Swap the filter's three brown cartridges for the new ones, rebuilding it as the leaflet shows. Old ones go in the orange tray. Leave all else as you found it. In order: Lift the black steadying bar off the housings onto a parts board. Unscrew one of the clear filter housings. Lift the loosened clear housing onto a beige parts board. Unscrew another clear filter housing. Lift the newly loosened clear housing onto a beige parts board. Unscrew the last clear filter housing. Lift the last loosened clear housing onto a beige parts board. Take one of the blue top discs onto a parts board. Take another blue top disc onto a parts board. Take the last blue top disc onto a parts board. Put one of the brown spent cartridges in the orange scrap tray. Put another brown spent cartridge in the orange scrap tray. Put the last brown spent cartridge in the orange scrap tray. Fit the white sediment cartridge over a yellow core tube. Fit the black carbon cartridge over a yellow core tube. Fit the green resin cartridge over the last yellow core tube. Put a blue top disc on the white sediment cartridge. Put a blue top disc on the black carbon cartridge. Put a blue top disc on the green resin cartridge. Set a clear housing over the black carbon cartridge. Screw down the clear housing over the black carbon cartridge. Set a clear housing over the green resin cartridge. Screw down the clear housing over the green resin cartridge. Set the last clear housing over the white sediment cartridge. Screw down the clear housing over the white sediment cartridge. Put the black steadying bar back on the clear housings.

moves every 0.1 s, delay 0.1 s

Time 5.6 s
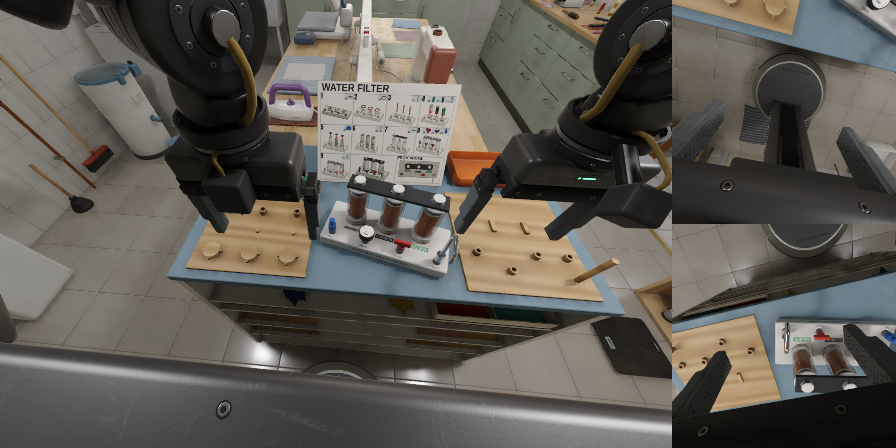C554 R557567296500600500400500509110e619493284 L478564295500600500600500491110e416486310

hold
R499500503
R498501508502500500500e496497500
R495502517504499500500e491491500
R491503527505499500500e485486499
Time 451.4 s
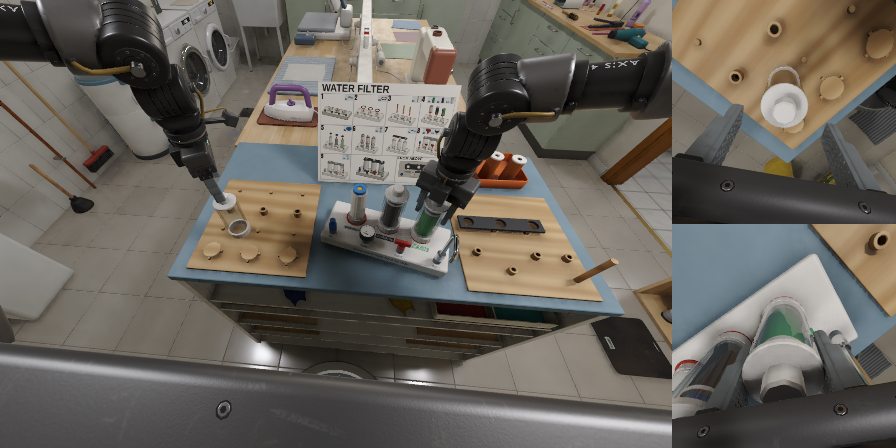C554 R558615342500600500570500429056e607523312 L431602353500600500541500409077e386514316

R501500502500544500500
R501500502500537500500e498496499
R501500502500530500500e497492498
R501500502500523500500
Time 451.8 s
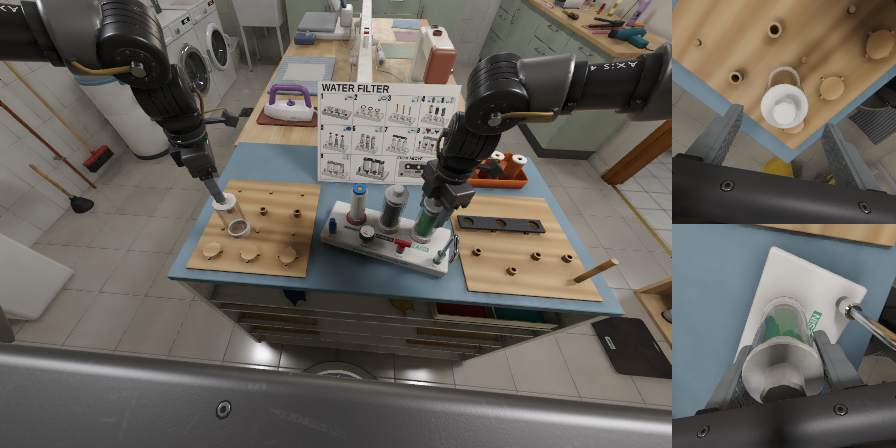C554 R558615342500600500522500402056e607524312 L431602353500600500541500409077e386514315

R502500502500517500500
R502500501500514500500
R502499501500513500500
R502500501500513500500
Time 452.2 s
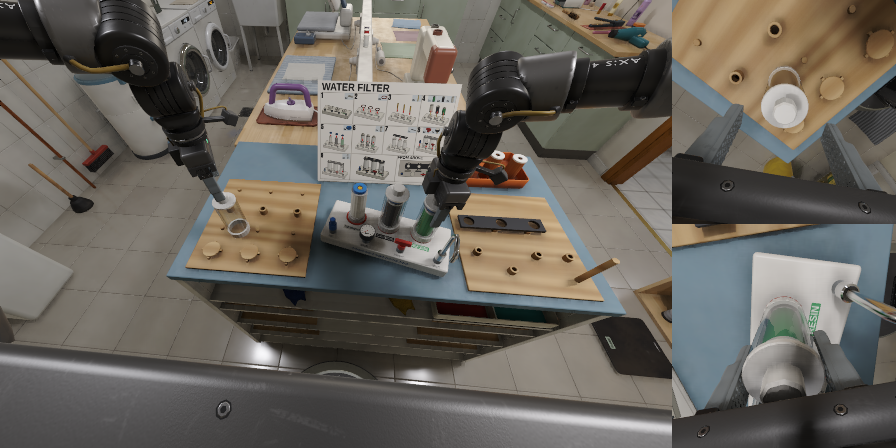C554 R558615342500600500498500400056e606523311 L431601353500600500541500409077e386514315

R502500501500512500500
R502500501500513500500
R502500501500513500500
R501500501500513500500
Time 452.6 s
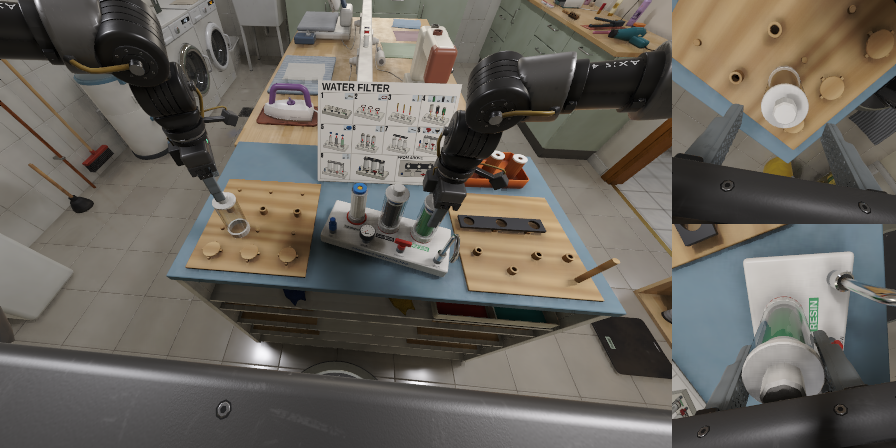C554 R558615342500600500480500402056e607524311 L431601353500600500541500409077e386514315

R501500501500512500500
R501500501500513500500
R501500501500514500500
R500500500500498500500
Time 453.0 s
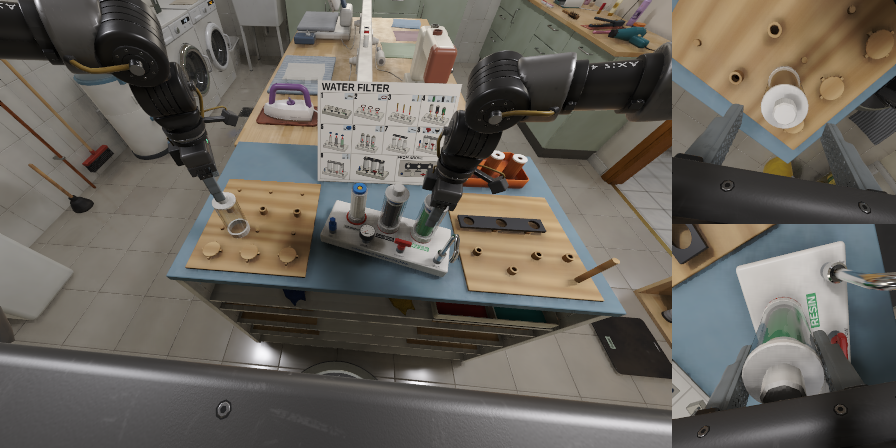C554 R558615342500600500465500406056e607525312 L431601353500600500541500409077e385514315

hold
hold
hold
hold
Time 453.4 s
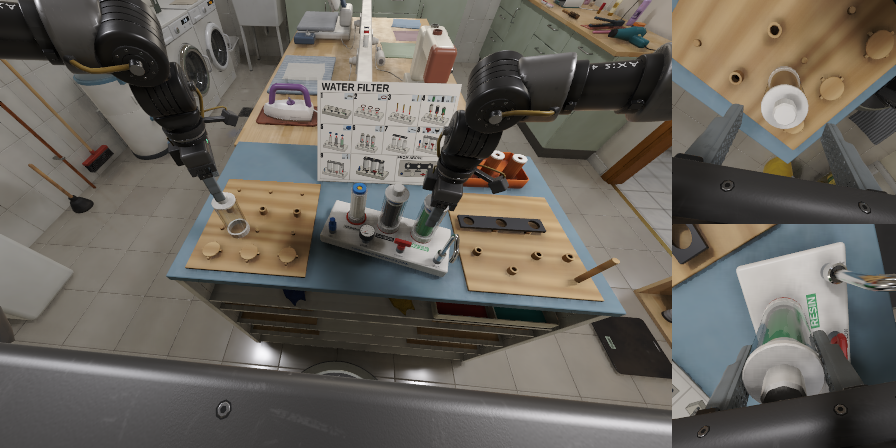C554 R558615342500600500468500405056e607525311 L431601353500600500541500409077e385514315

R500500500500501500500e498496500
R500500500500503500500e498494499
R500500500500505500500e497493499
R500500500500506500500e497494499
R500500500500505500500
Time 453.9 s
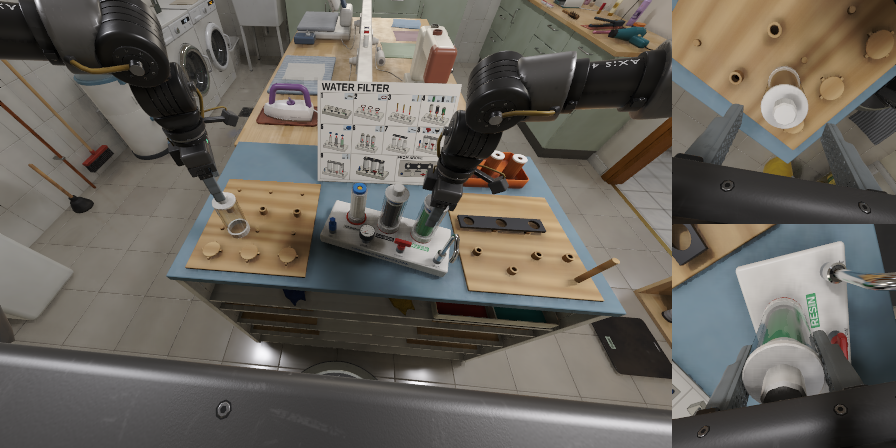C554 R558615342500600500466500406056e606523311 L431601353500600500541500409077e385514315

R500500500500504500500
hold
R500500500500503500500
hold
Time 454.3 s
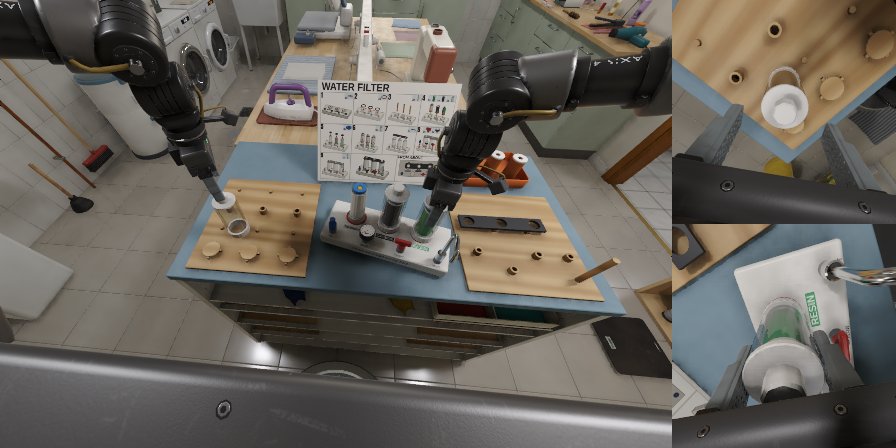C554 R558615342500600500463500407056e606522311 L431601353500600500541500409077e385514315

hold
hold
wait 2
R500500500500501500517
hold
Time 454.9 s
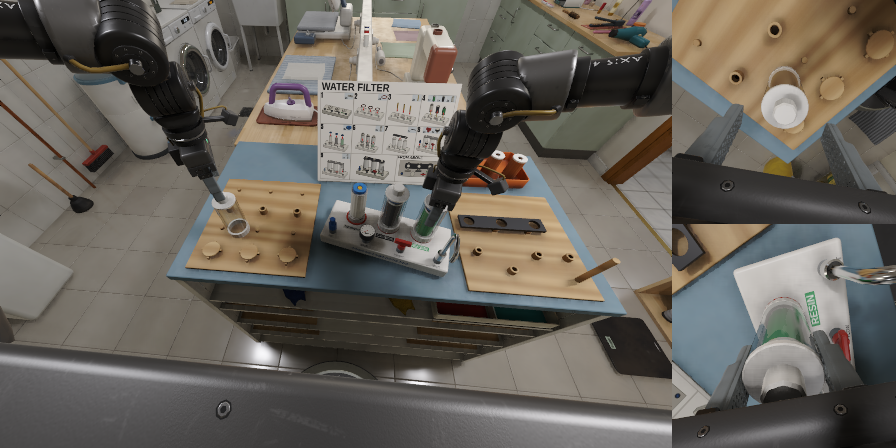C554 R558615342500600500462500408056e606522311 L431601353500600500541500409077e385514315

hold
hold
hold
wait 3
R500496500500499500500
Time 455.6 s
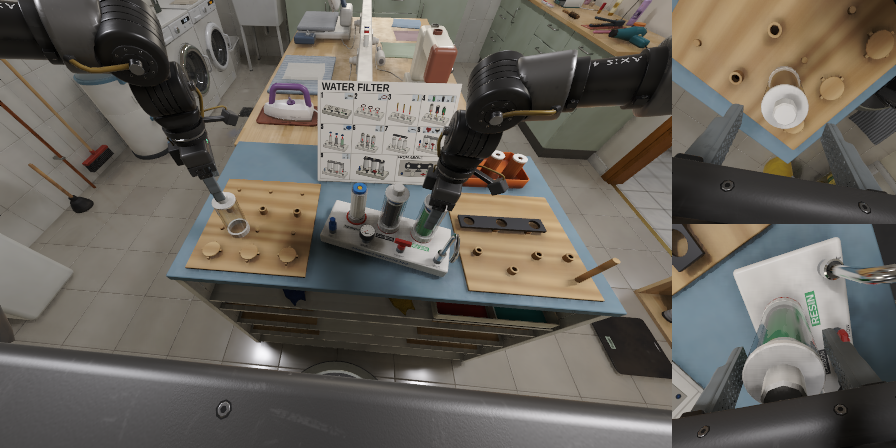C554 R558615342500600500461500408073e606523311 L431601353500600500541500409077e385514315

R500491500500498500500
R500483500500495500500
R500476499500492500500
R501469500500486500500
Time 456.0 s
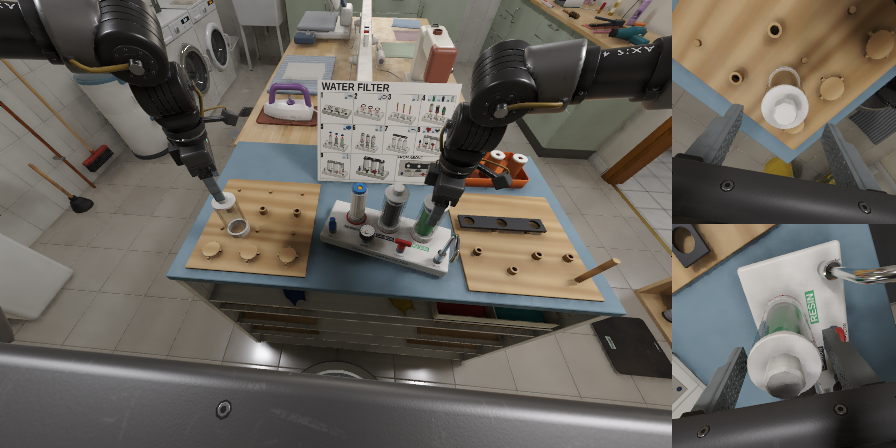C554 R558611342500600500466500406073e606520310 L431601353500600500541500409077e385514315

R503466500500480500503
R507468502500473500500e501475488
R511474502500467500497e502478488
R515483504500463500500e505484489
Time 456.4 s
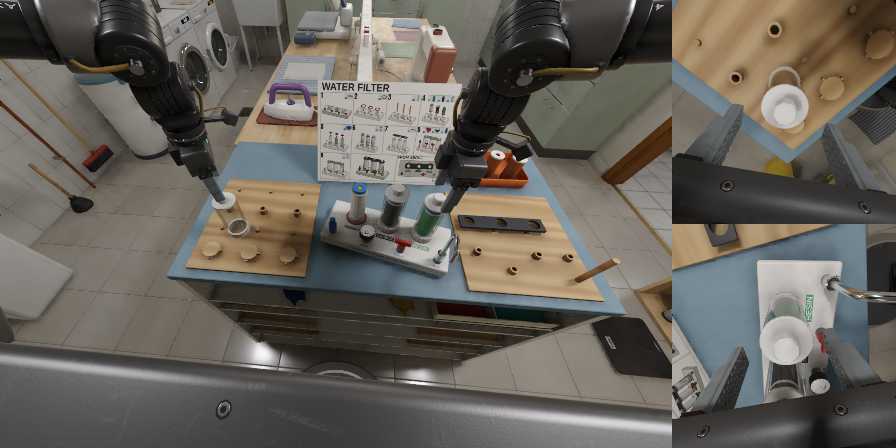C554 R560598342500600500495500400076e606512306 L431601353500600500541500409077e386514315

R519491505500460500493
R522496506500459500500
R523500506500459499500
R523500506500459499500
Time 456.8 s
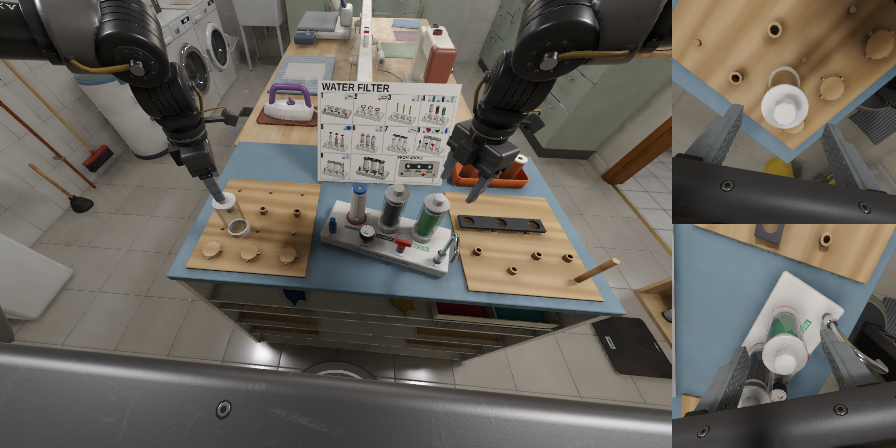C554 R568595344500600500548500412069e609507302 L431601353500600500541500409077e385514315

R523501506500459500497e507495492
R523501506500459500507
R523501506501459500500
R523502506501459500500
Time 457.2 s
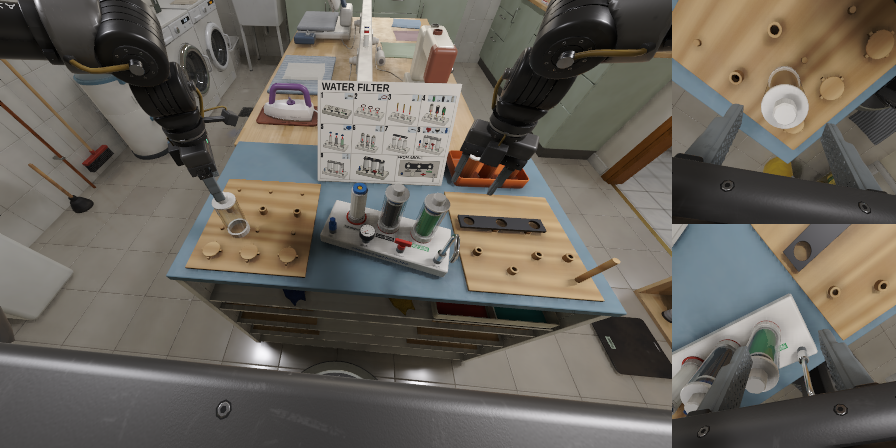C554 R577595347500600500587500451066e612506299 L431601353500600500541500409077e385514315

R523504506500459500500e510506497
R523507507500459500500
R523510506500459500497
R524512506500459499507e510511499
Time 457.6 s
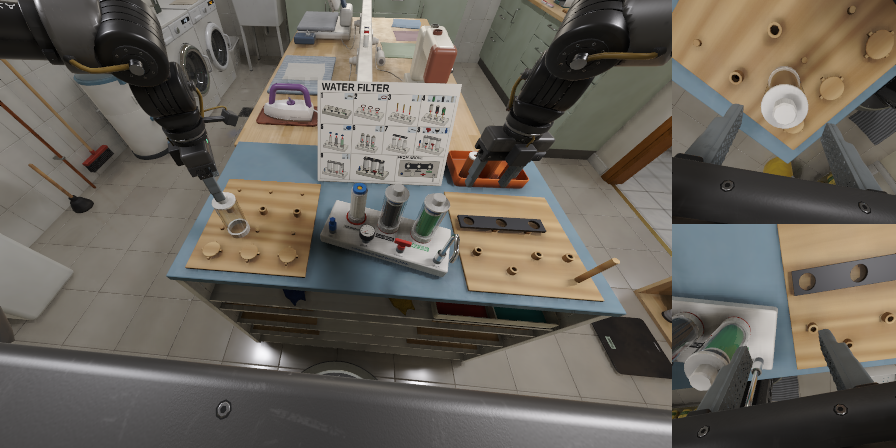C554 R586597349500600500600500505066e615507298 L431601353500600500541500409077e385514315

R523512506501458499500e512515500
R523513506500459500500e510513500
R523513505500459500500e510514500
R523513505500459500500e508512500
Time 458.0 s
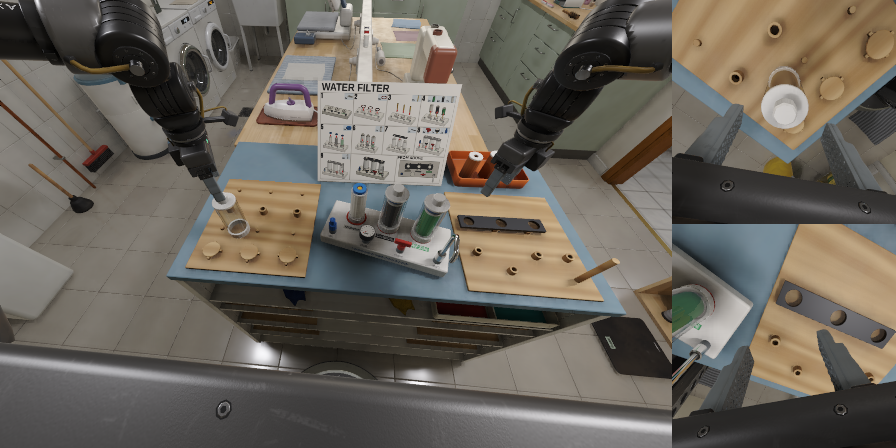C554 R595602351500600500581500558063e619512298 L431601353500600500541500409077e385514315

R522515505500460500500e508514500
R520517505500464500503e507515501
R518521504500468500500e508519502
R514524504501474500496e508521503
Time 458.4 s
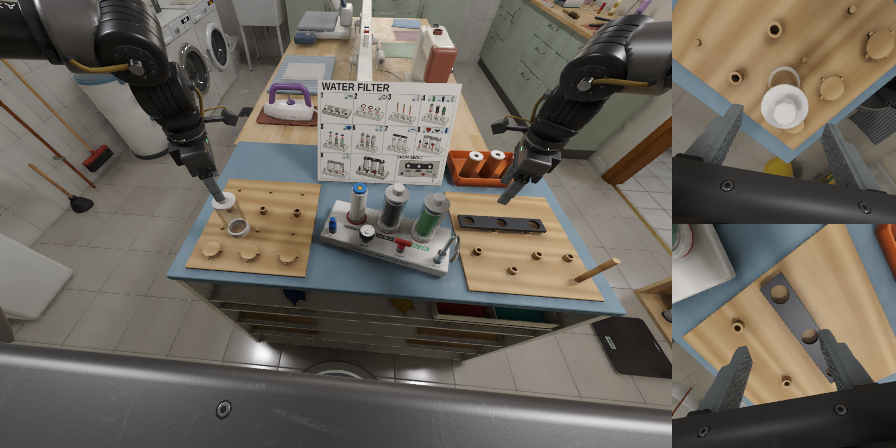C554 R604608353500600500541500591066e622517298 L431601353500600500541500409077e385514315

R511527503501480500500e506521504
R507527502500485500500e505521504
R505524501500489499500e504520503
R503518500500493499500e503515502
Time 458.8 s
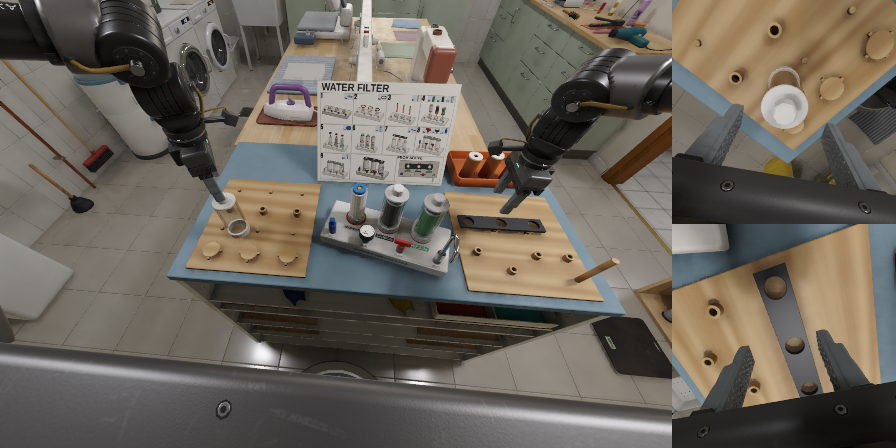C554 R608619354500600500515500599062e625526299 L431602353500600500541500409077e385514315

R502512500501495500500
R501505500
R501502499500499500500
R500500500
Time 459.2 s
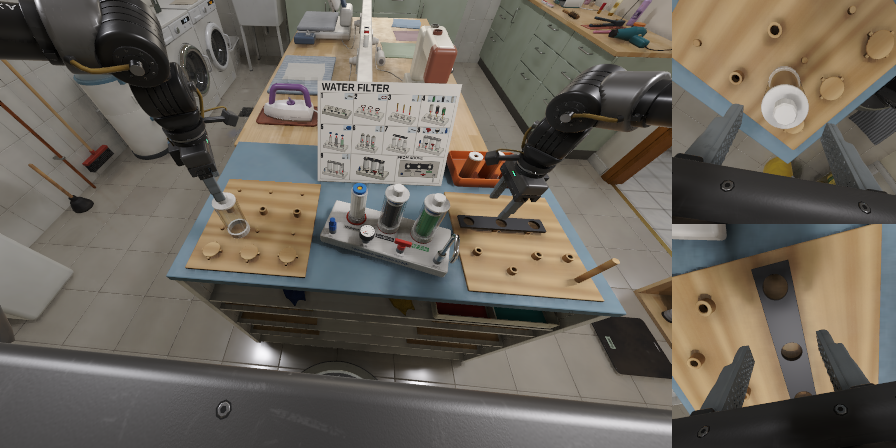C554 R608623354500600501509499600062e626530300 L431601353500600500541500409077e385514315

hold
hold
L500503500500500500503
L500507499500500500496
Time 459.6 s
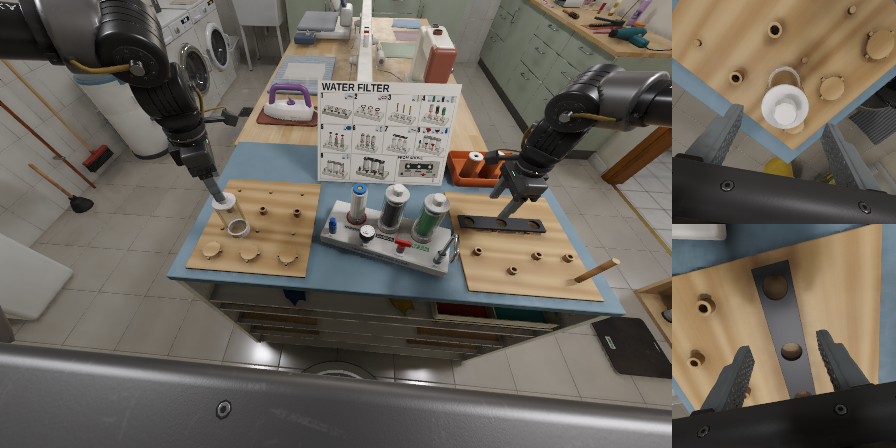C554 R609623354500600500509500600062e626530300 L431602353500600500541500409077e385514315

L500513499
L500518498500500500493
L499523498
L499526499
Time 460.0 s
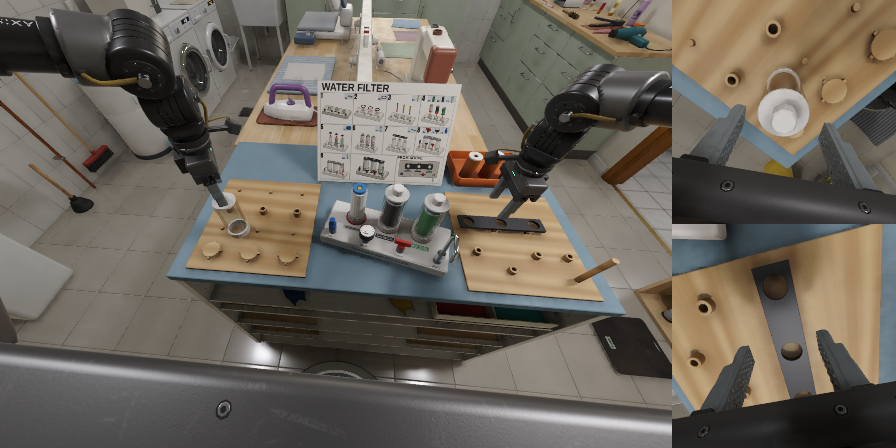C554 R608623354500600500509500600062e626530300 L431607352500600500541500409072e385517316

L499527499
L499526499
L499523499501500500503
L500519500
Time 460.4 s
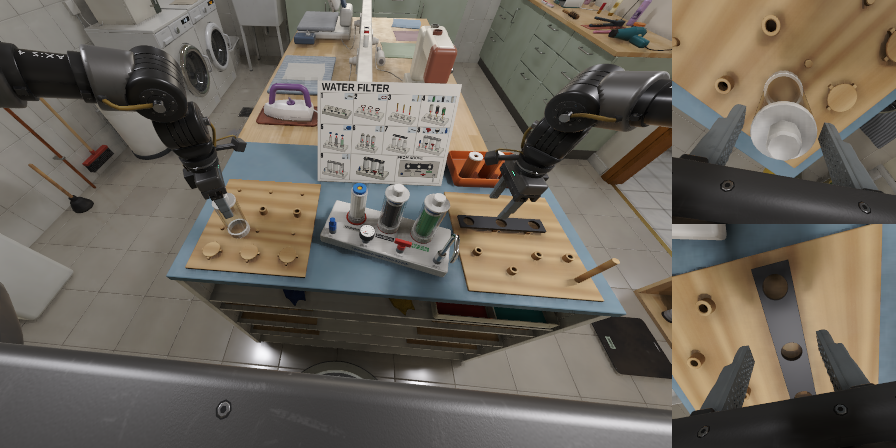C554 R608623354500600500509500600062e626530300 L430618352500600500541500409072e385524319

L501514500500500500500
L500509500
L500504500500500500495e502499501
hold
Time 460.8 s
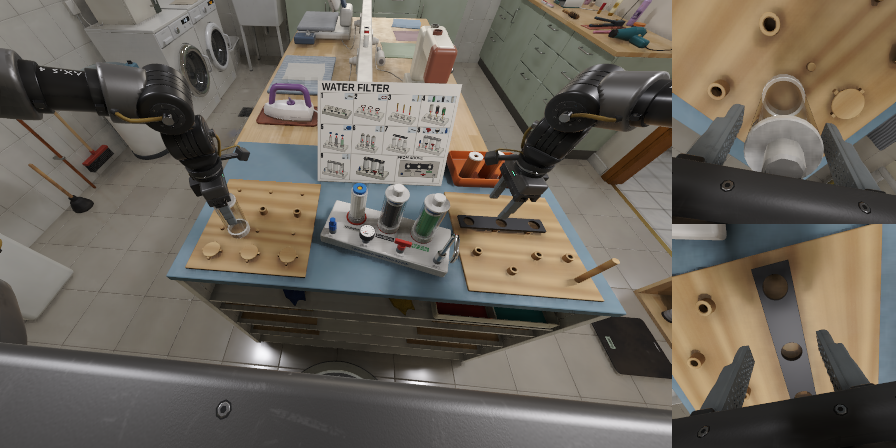C554 R608623354500600500509500600062e626530300 L430623352500600500541500409075e385527320

hold
hold
L500500500
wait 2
L500500500500500500460
L500500499500500500460
L500500499500500500460
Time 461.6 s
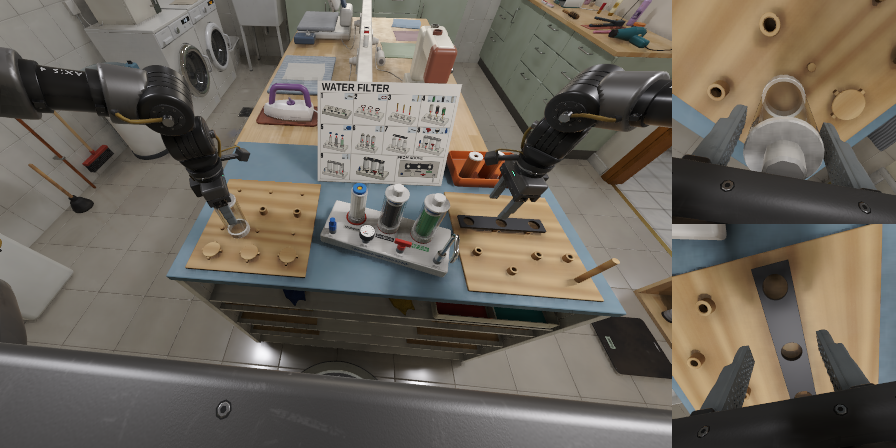C554 R608623354500600500509500600062e626530300 L430623352500600500541500409070e385527320

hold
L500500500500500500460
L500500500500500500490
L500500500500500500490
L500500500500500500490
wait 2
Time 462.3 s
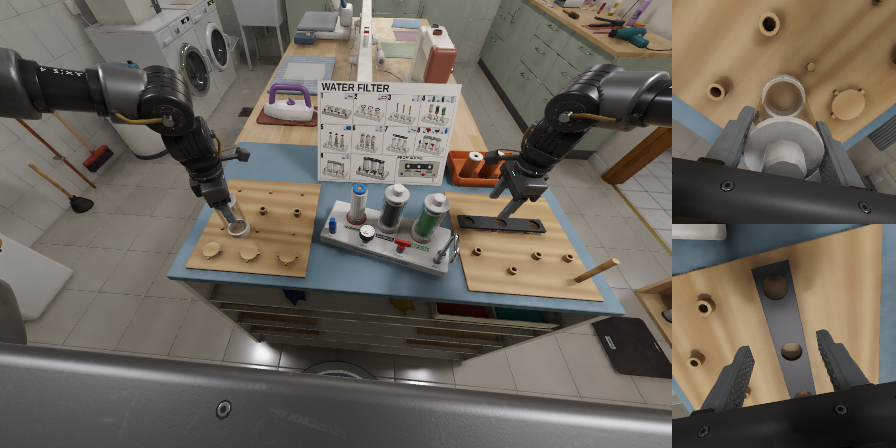C554 R608623354500600500509500600062e626530300 L430623352500600500541500409057e385527320

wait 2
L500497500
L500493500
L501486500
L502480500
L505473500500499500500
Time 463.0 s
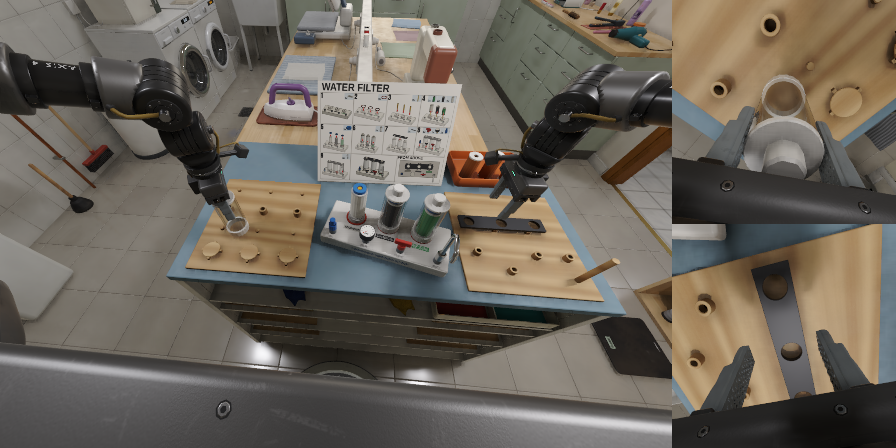C554 R609623354500600500509500600062e626530300 L431620352500600500541500409057e385525319

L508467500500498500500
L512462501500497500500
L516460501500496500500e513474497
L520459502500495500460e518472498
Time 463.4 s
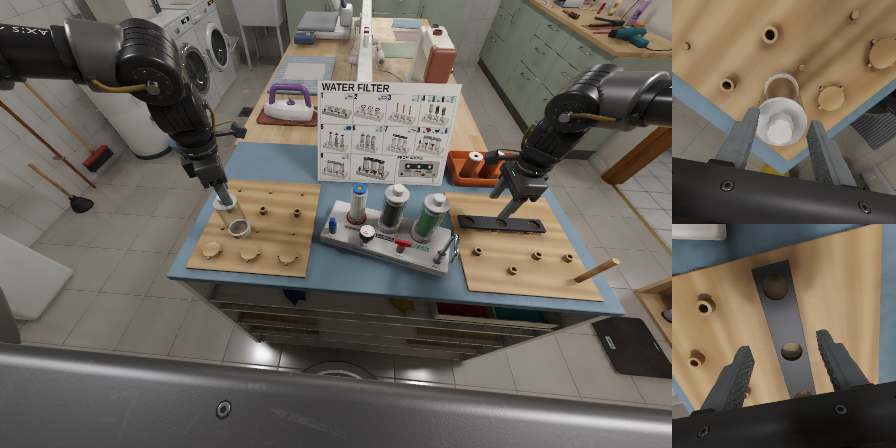C554 R609623354500600500509500600062e626530300 L434606352501600501544500410047e386519318

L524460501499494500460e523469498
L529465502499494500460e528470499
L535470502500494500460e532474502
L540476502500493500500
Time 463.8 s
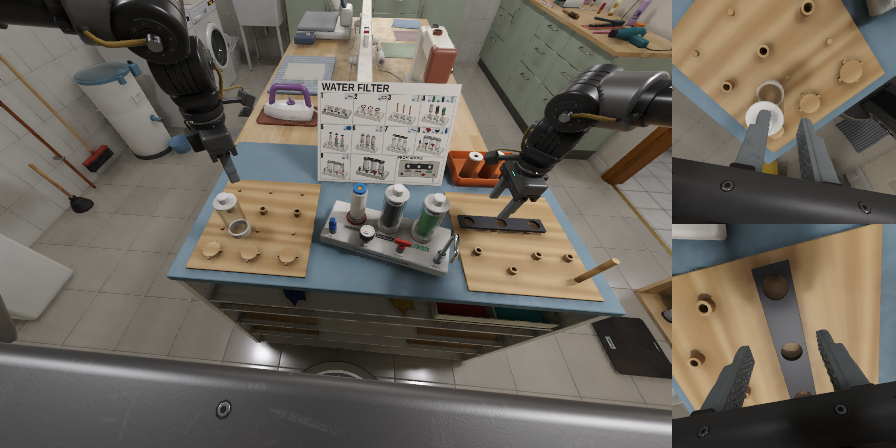C554 R608623354500600500509500600062e626530300 L444591353500600500551500414020e395507317

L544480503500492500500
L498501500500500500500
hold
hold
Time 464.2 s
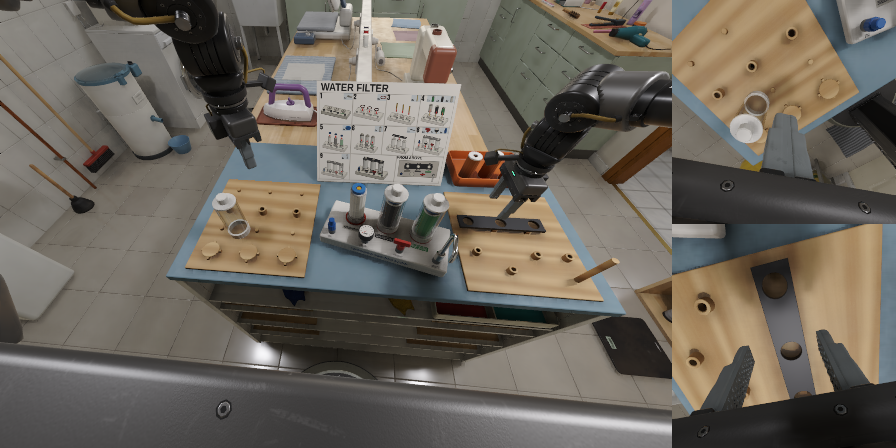C554 R608624354500600500509500600062e624530300 L451587353499600500555501417000e403502319

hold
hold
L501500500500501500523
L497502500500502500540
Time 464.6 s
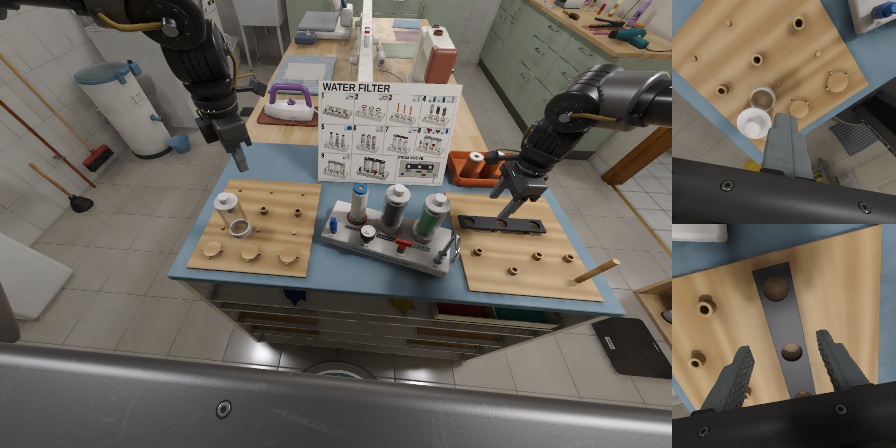C554 R609623354500600500509500600062e626530300 L450588353500600500554500416000e401504318

L489505499500502500540
L484507498500503500540
L481509498500504500540e489502496
L481510498500505501540
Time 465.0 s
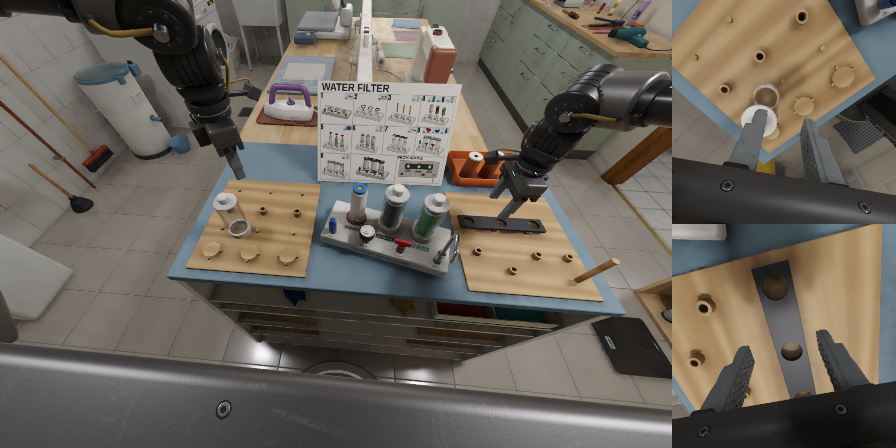C554 R609623354500600500509500600062e626530300 L446590353500600500551500414041e398505317

L482510498500505501500
L482510498500504500500
L483512499500504500500
L484514499500503500500
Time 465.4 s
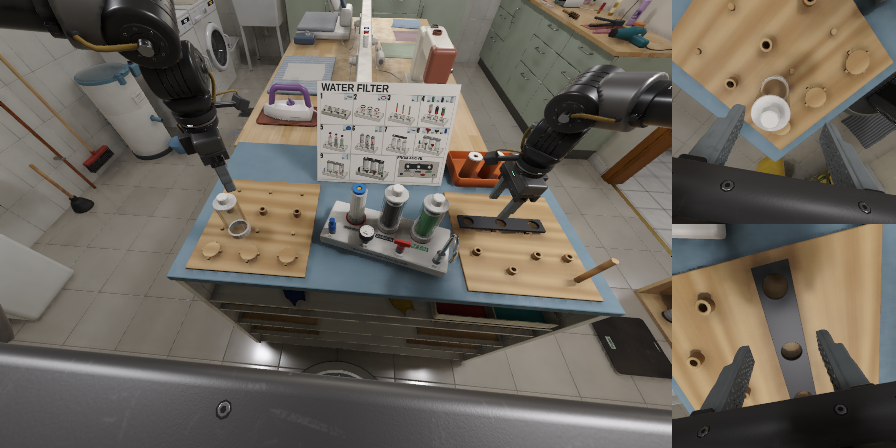C554 R608624354500600500509500600062e625530300 L438594352500600500546500411073e392507315

L488515499500503500500
L491516498
L493515498500502500504
L494513499
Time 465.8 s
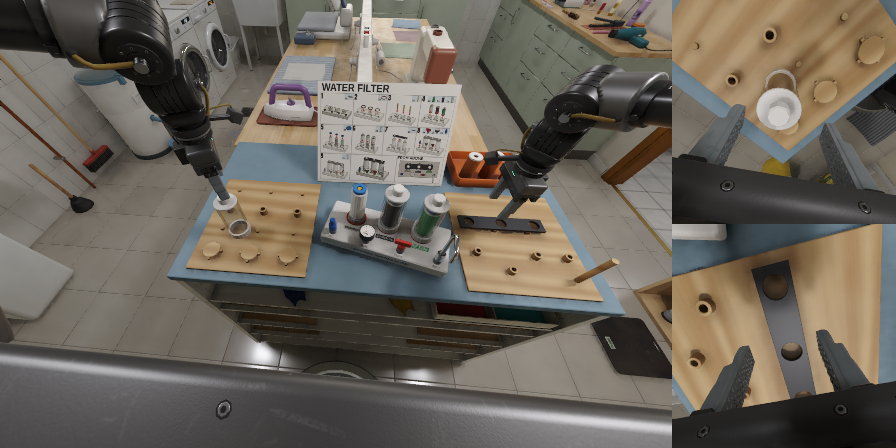C554 R608624354500600500509500600062e626530300 L433601352500600500542500409073e388511315

L495509500
L496506500
hold
hold
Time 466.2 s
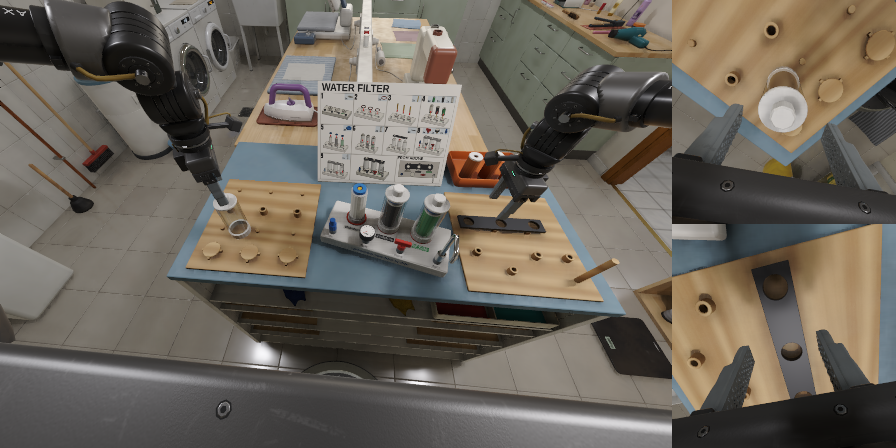C554 R609624354500600500509500600062e626530300 L432604352500600500542500409077e387513316

hold
L500500500500501500503
L500500500500501500496
L500502500
L500505499500500500492
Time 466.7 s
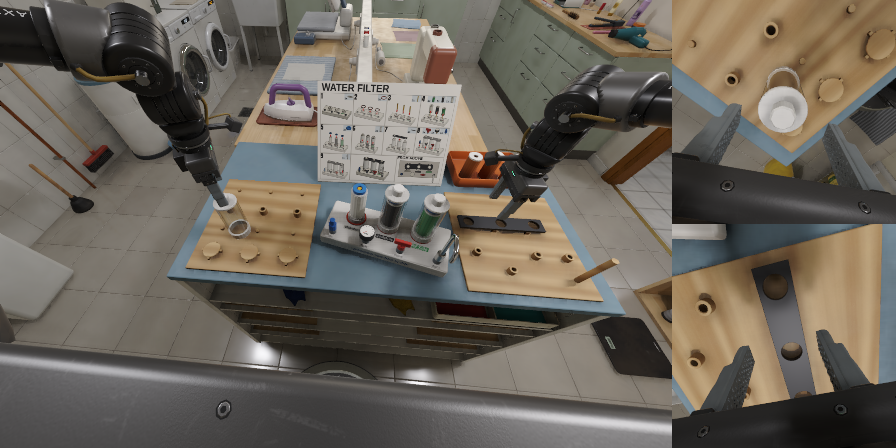C554 R608624354500600500509500600062e626530300 L432604352500600500541500409080e387513316

L499511499
L499516500
L499521500
L499523500e502511506
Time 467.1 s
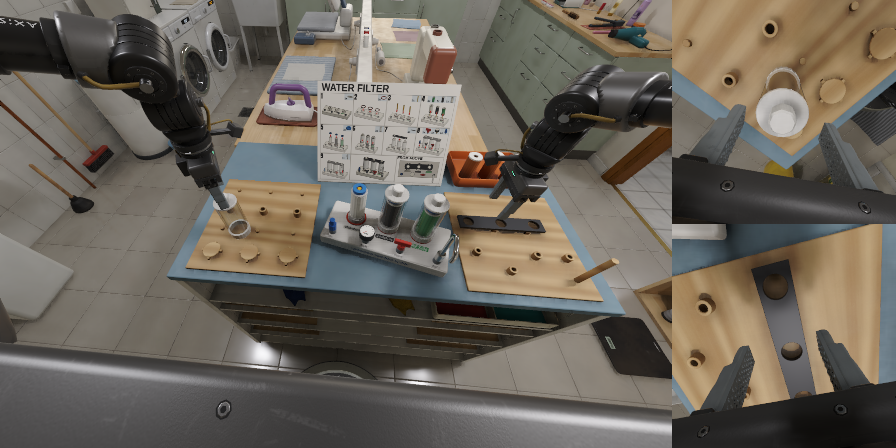C554 R608624354500600500509500600062e625530300 L431608352500600500541500409072e386516317

L499524499
L499523499500500500503e499517506
L500521500e497522506
L500518500e498519505
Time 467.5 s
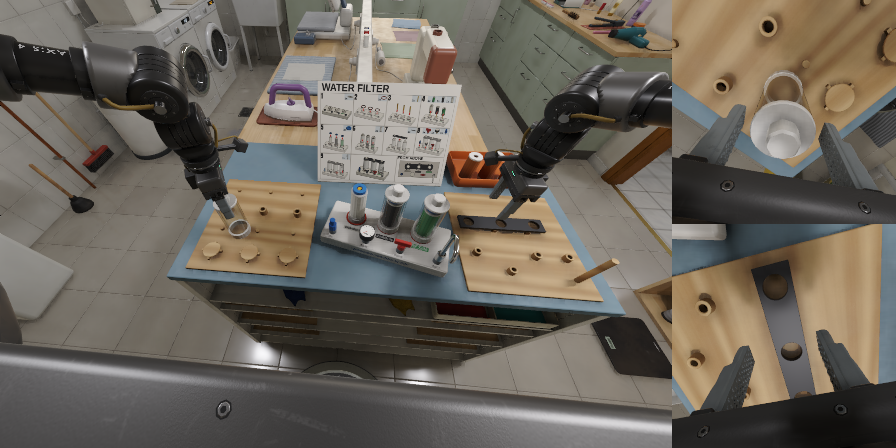C554 R608624354500600500509500600062e626530300 L431617352500600500541500409072e387521319

L500513500500500500495
L500508500
L500504499
hold
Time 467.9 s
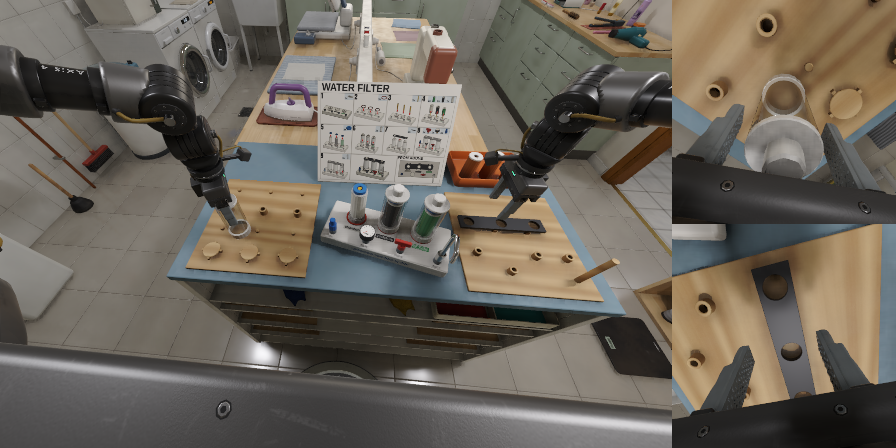C554 R609624354500600500509500600062e626530300 L431623352500600500541500409073e386527320

hold
L500500500
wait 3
L500500500500500500496
hold
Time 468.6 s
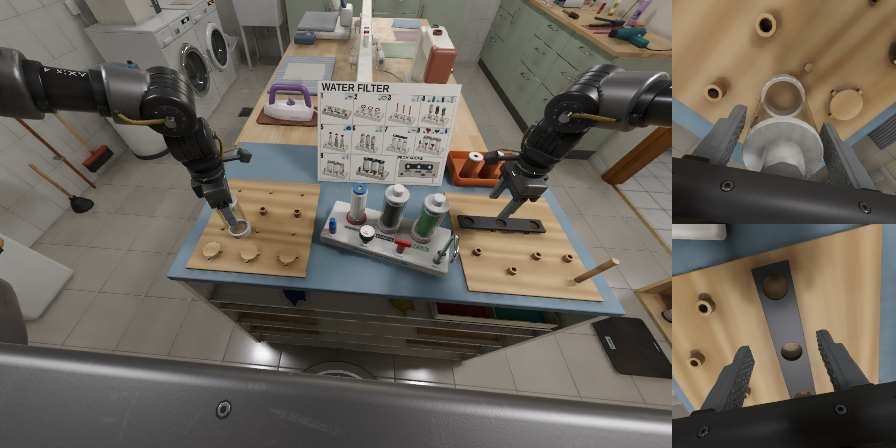C554 R608624354500600500509500600062e626530300 L431624352500600500541500409070e386527321

hold
L500499500500500500506
L500499500500500500490
L500499500500500500460
